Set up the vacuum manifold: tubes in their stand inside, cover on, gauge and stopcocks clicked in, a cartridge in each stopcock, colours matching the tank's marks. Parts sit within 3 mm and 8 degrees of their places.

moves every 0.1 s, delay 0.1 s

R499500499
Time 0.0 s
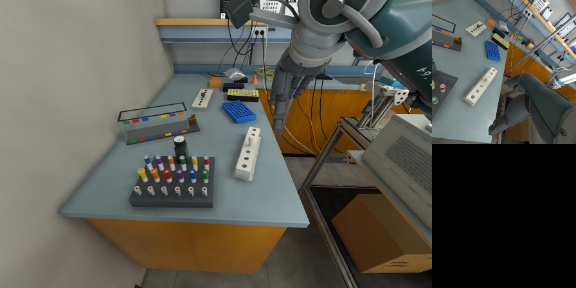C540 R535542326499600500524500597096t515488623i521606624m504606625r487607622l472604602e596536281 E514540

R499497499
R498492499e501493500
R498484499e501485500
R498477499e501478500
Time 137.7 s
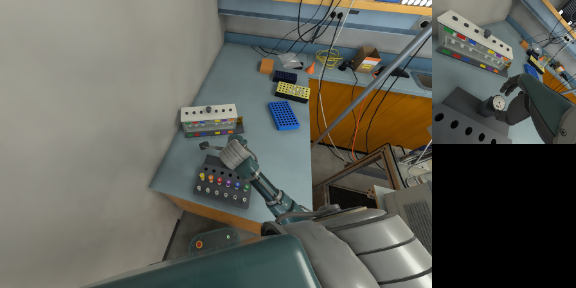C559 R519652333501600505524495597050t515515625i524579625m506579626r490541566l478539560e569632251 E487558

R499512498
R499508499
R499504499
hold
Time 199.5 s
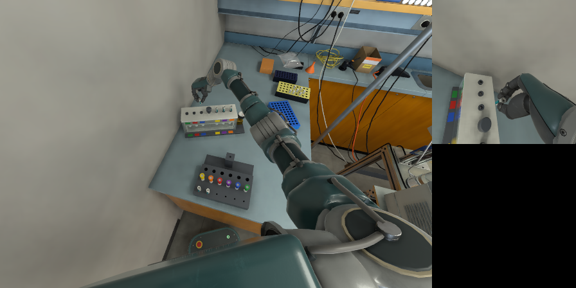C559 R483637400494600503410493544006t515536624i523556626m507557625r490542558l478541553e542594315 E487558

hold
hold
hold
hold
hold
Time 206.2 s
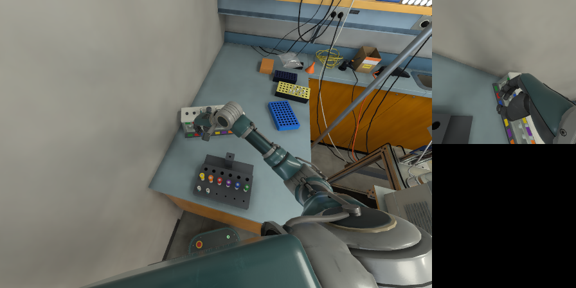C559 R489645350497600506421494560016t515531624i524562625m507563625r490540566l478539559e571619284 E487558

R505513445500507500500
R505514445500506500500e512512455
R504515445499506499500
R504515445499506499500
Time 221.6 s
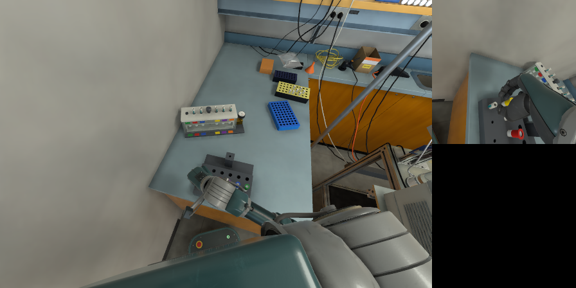C559 R484660298499600506434495575016t514531624i524562625m506563625r490540566l479539559e574631243 E487558

R499521500500500499500m500502500
R500520500
R499515499
R499509499
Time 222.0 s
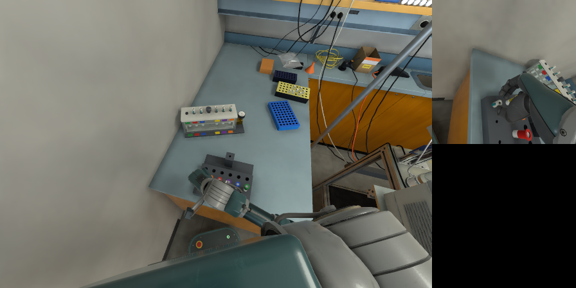C559 R484668299500600506434495575022t515529624i524565625m506565625r490540566l479539559e574630241 E487558

R499504499
hold
hold
hold
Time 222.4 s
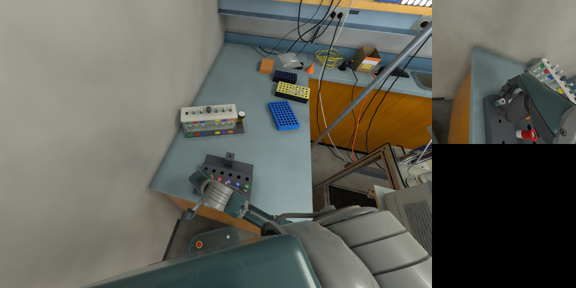C559 R484669299500600506434495575022t515529624i524565625m506565625r490540566l479539559e574630241 E487558

Rt500503501i500495500m500495500
hold
Rt500504500i500495500m500495500
Rt500505500i500495500m500495500
Rt500505500i500496500m500496500
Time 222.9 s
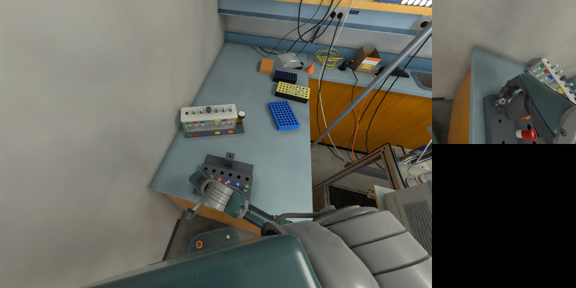C559 R484669299500600506434495575013t515532624i524560625m506560625r490540566l479539559e574630241 E487558

Rt500505500
Rt500503499m500499499
Rt500506497i499497498m500498498r500500497l500500498
R499494500
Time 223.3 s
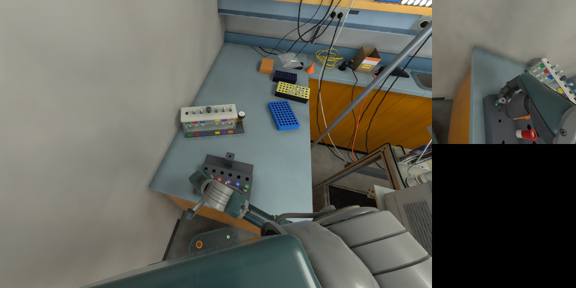C559 R484669299500600506434495575008t515535625i524558626m506557625r490540566l479539559e574630241 E487558

R499483500t500508498i499495499m500496499r500500497l501500497
R498470508500499500500t501507499r500500497
R496462521500497500500l501501498
R493461536500495500500r500500497l500500498
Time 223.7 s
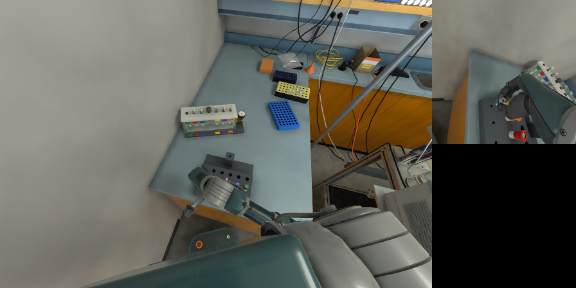C559 R484661301499600506434495575006t515535624i524557626m506556625r490540562l479539556e573631244 E487558

R491467546500494500500
R491473551500493501500r500501498l500500498
R490477553500493501500t500507498l500501498
R490481554500493501500t500506498m500498500
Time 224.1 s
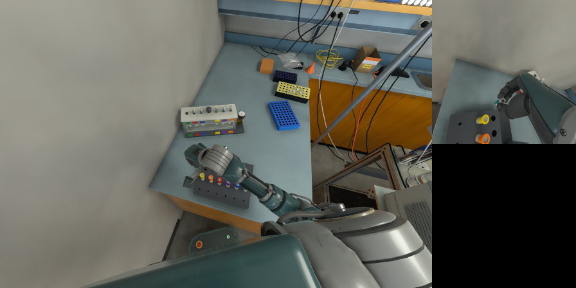C559 R481648320498600506427495568006t516535625i524557626m506556625r490540559l479540554e568630262 E487558

R490484555500492501500r500502499
R490486556500492501500
R490487556500492500500t499505499i500497499r500501500l500500501
R490489556500492500500m500499499r500500501
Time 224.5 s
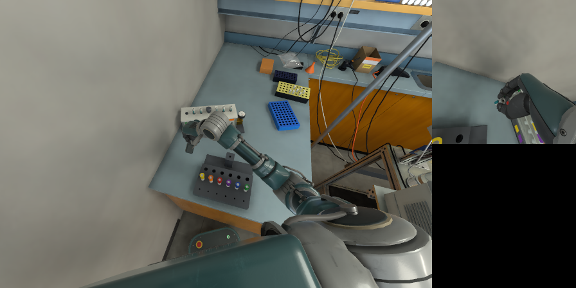C559 R476641346497600505419495559006t516535624i524557626m506556626r490542558l478541553e561622286 E487558

R490490557501493501500t500504499
R490492557501493501500i499498499r500499501l501500501
R490493557501493501500t500503499r500499502l501500502
R490495557501494501500m500499500l501499502
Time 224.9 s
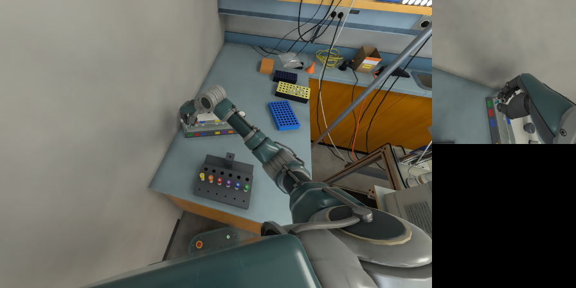C559 R473638370496600504414494550006t515535625i524557625m506556625r490541560l479540554e551612301 E487558

R490497557501495500500t500505498m500498499
R491499552501495500500t501508498i499496499r500500499l500500499
R492500544501496500500m500497499r500501498
R494501531l500501498
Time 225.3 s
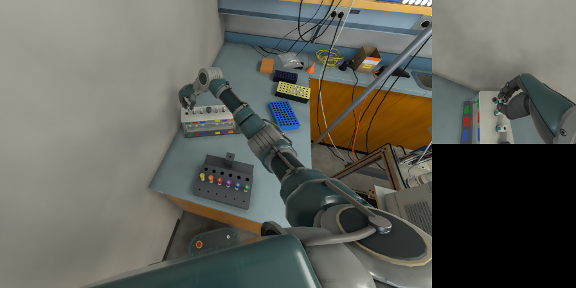C559 R470637389494600503411493544006t515535624i524557626m506556625r490541561l479540555e541602310 E487558

R496501517t500507498r500501498l500501498
R498501506
R500500502t500505498i500497499m500498499
Rt500504499r500500501l500500501
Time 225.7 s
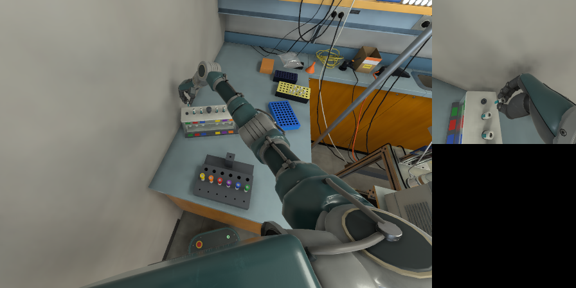C559 R468637396494600504410493543006t516536625i524557626m507556626r490542558l479541553e534594315 E487558

R499500499t500503499m500499499
Rt500505499m499498499
Rt500506498
Rt500507498i499497499
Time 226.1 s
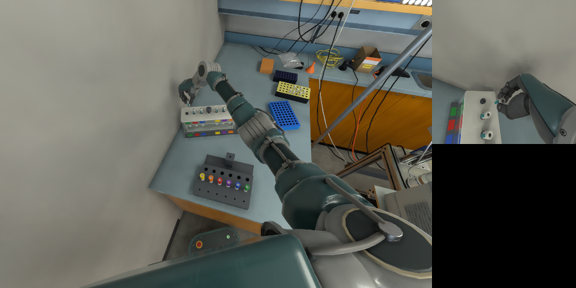C559 R468637397494600504410493544006t516535625i524556626m506556625r490542559l478541554e533594315 E487558

Rt500507498i499496499r499500499l500500499
Rt500507498m500497499
R500499497r500500498
hold
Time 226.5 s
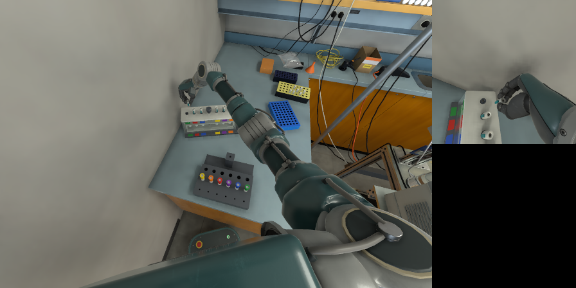C559 R468638397494600504410493544005t515536624i524556626m506556625r490542559l478541553e533594315 E487558

hold
hold
R497499492499500500500t500506498
R494500487m500498499r500500501
R493503485499499500500
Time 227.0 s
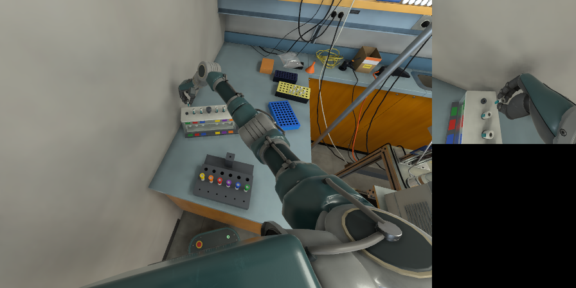C559 R468637395494600503410493544005t515536624i524556626m506556625r490542558l478541553e534596314 E487558

R494505486l501500501
R495506489499500500500i499496498m500497499l501500500
R497506492t501507498
R498506495r500500499
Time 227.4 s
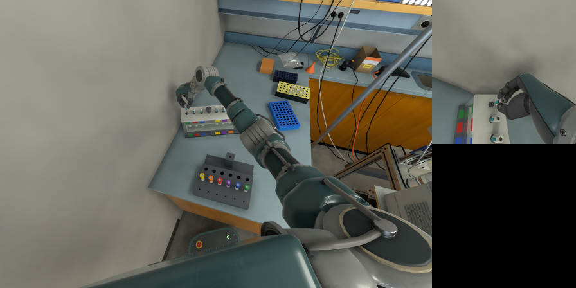C559 R466639391494600502410494543005t515535624i524556626m506556625r490542559l479541553e535598313 E487558

R499506497
R499505498i499496499l500500499
R499506498
R499506499
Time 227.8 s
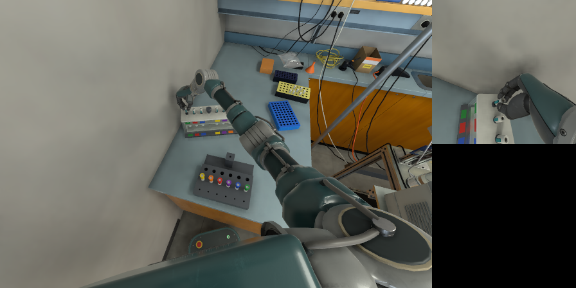C559 R466642390494600502410494543005t516535624i524556625m506555625r490542558l479541553e535599312 E487558

R499505499
R499502498
hold
hold
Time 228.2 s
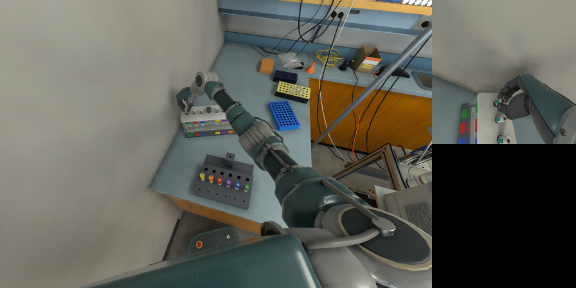C559 R465644390494600502410494543005t516535624i524556625m506555625r490542558l479541552e534600311 E487558

hold
R500503498t500508498i499495498r499501499
R500507498
R499506498l500501499
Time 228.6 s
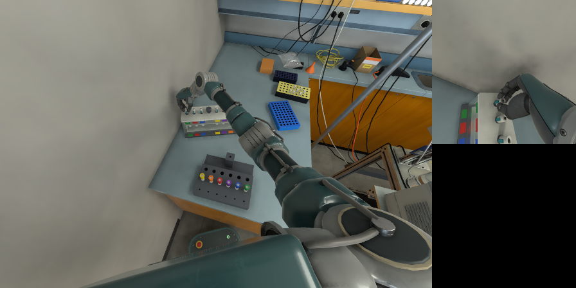C559 R466645390494600502410494543005t516536624i524556625m506555625r490542557l479541552e534600311 E487558

R499503498500500500500
hold
hold
R500499498
R499496498
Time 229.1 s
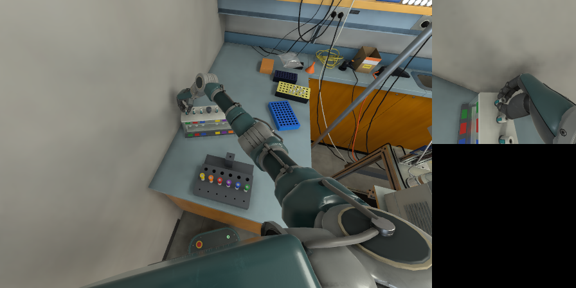C559 R465646390494600502410493543005t515536624i524556625m506556625r490543557l478542551e534600312 E487558

hold
Rt500506498l501499501
Ri499496499r500500501
hold
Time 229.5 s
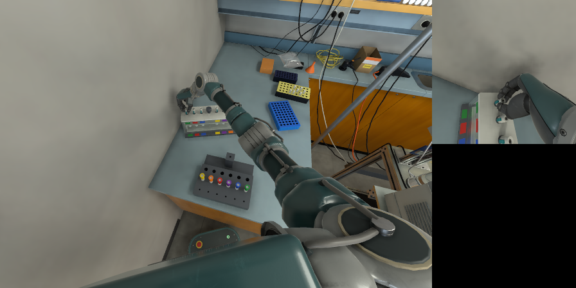C559 R465645390494600502410494543005t515536624i524556625m506556625r490543557l479541552e534600311 E487558

Rl500500501
hold
Rt500506499m500498499r500499501
R499500498t500505499
R499501498
R500501498t500504499i499497499r500500501l501499501
R500501498i499498499m500499500r500500502l501499502
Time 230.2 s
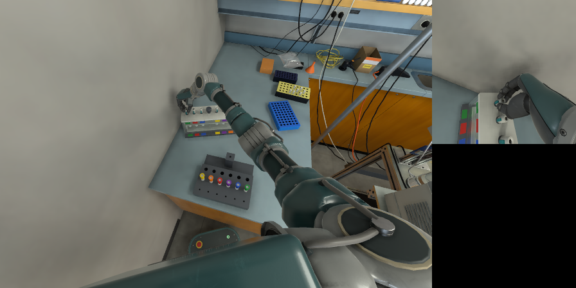C559 R465645390494600502410494543005t515535625i524556625m506556625r490542559l478541553e534600311 E487558

Rt500503499
Rt500502499r500499502l500500502
Ri500499500
Rt500501500m500499500r500500499l500500499
Rt500499500i500501500m500501500
Rm500502500
Rt500498500i500502500m500503500
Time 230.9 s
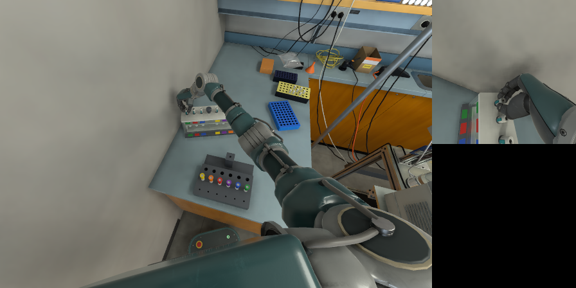C559 R465645390494600502410494543007t515535625i524557626m506556626r490541560l478540555e534600311 E487558

Rt500497500i500503500m500503500
R499499498t500495500i500505500m500506500r500500501l500500501
Rt500498500m500504500r500500502l501499502
Rr500498503l501498503
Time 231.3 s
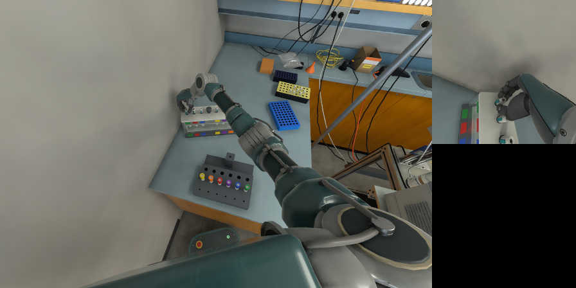C559 R465646390494600502410494543014t515531624i524560626m506560626r490541560l478540554e534600311 E487558

Rr500498503l501499503
R500497498r500499503
R500486497
R503474494l500500501
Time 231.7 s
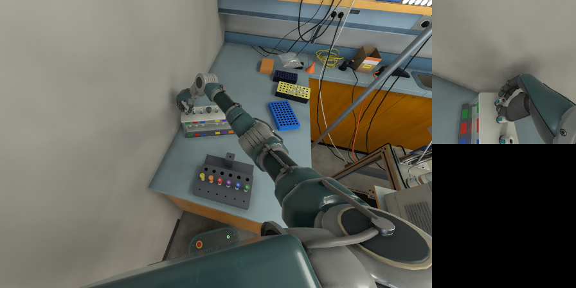C559 R465645390494600502410494543017t515531625i524563626m506563626r490539564l479539558e534600311 E487558

R514468481r500501501l500500501
R525471466r500501501l500500501
R530481459
R526491464r500500501
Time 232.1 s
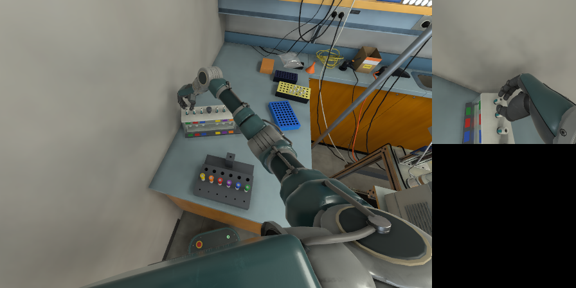C559 R471635383494600502410494543017t515531625i524563626m506563626r490540565l479539559e544604309 E487558

R517499475
R508502486
R502502494
R500501497
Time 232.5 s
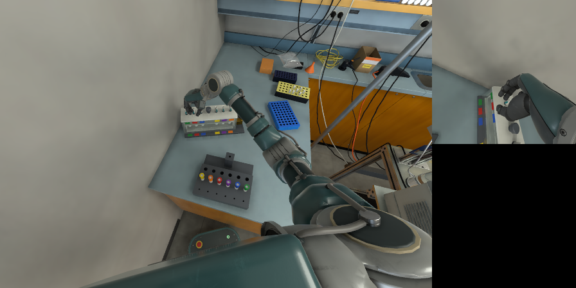C559 R478633373494600503410494543017t515531625i524563626m506563626r490540566l479539559e554609304 E487558

hold
hold
R500499498 B500504497
B499516489
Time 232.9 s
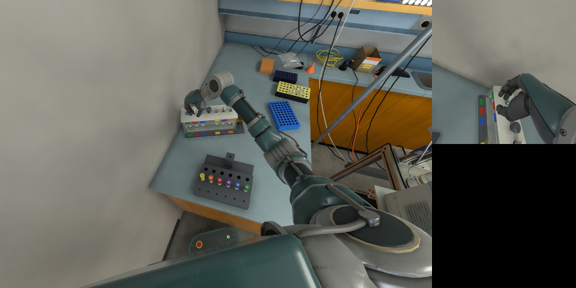C559 R479633372494600502410494543017t515531625i524563626m506563626r490540566l479539559e555609303 E487558

B499532477
R495499497500500500500 B499545467
R494499497 B500551464
B500549466
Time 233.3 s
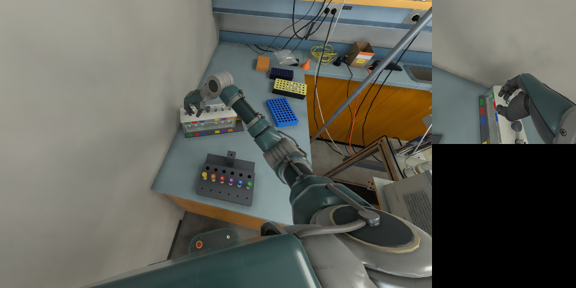C559 R477633372494600502410494543017t515531625i524563626m506563626r490540566l479539559e551609302 E487558

B500539473
B499522483
hold
hold
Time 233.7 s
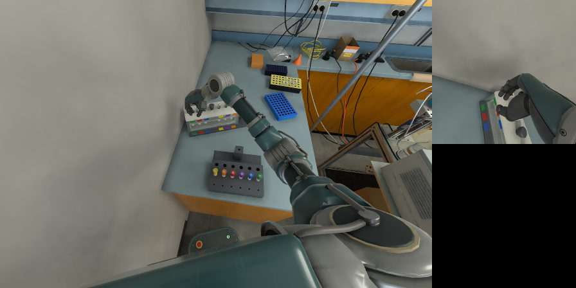C559 R480633373494600502410494543017t515531625i524563626m506563626r490540566l479539559e557609304 E487558

hold
hold
hold
hold
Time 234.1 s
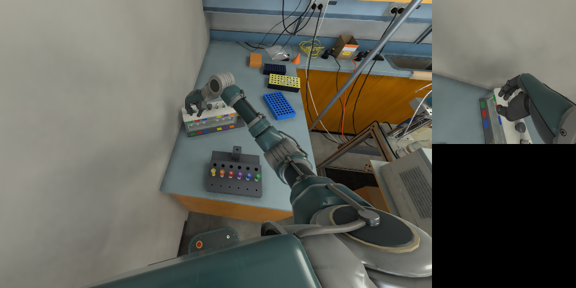C559 R479633372494600502410494543017t515531625i524563626m506563626r490540566l479539559e554609303 E487558

hold
hold
hold
R508497491500502500500t500495500i500505500m500505500
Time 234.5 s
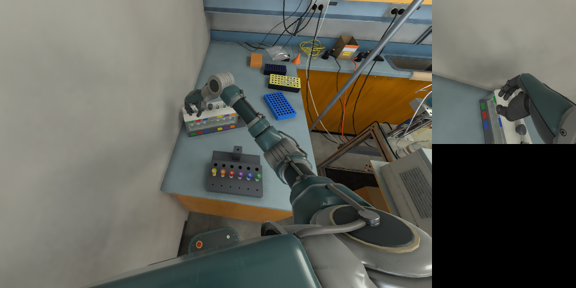C559 R479633372494600502410494543017t515531625i524563626m506563626r490540566l479539559e555609303 E487558

R518495481500505500500t500494500i500506500m500507500
R531501471500509500500
R539508464500513500500t500497500
R542514461499515499500
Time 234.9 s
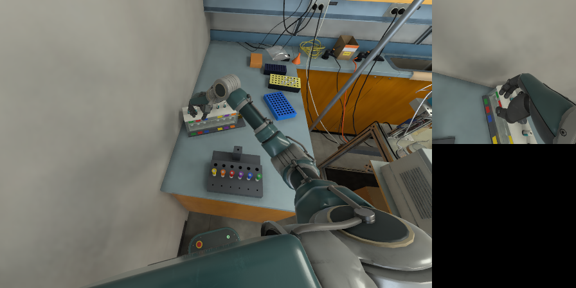C559 R486632366494600502413493549028t515526625i524568626m506569626r490540566l479539559e563612298 E487558

R542516462499517499500
R540518463499518499500
R540518463499519499500
R539518463499519499500
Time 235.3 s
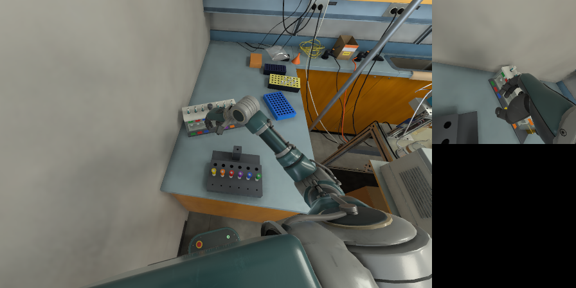C559 R503639351495600503427494568030t515524625i524569626m506570626r490540566l479539559e579618280 E487558

R539518464499520499500e526503446
R539518464499520499500e523501444
R539518464499519499500e521497443
R541519463499519499500
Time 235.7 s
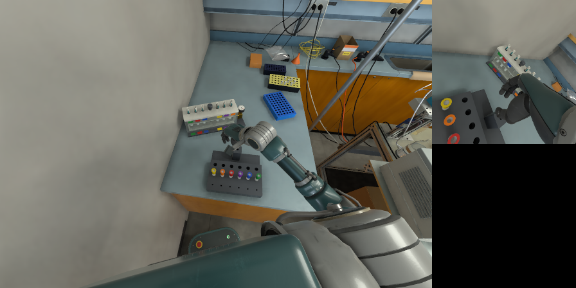C559 R519646337497600504449495586030t515524625i524569626m506570626r490540566l479539559e590619258 E487558

R542518462499518499500
R542518461500517499500
R541516463500515499500
R536513467499512499500
